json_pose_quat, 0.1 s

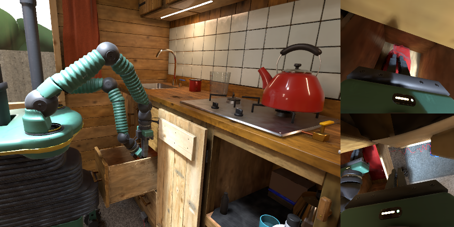R 494 -131 631, 0 0 -100, 9 -100 0, 7. L 585 64 473, 63 12 -77, 19 -98 0, 9. Base. Camera 164 -1095 1117, 43 87 -25, 90 -43 4
{"right": {"position": [0.494, -0.131, 0.631], "rotation": [0.001, -0.999, -0.045, 0.000], "gripper": 0.007}, "left": {"position": [0.585, 0.064, 0.473], "rotation": [0.031, -0.936, -0.090, -0.340], "gripper": 0.009}, "base": [0.000, 0.000, 0.000]}

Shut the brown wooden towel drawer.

{"right": {"gripper": 0.008}, "left": {"position": [0.585, 0.063, 0.473], "rotation": [0.032, -0.936, -0.091, -0.339], "gripper": 0.010}}
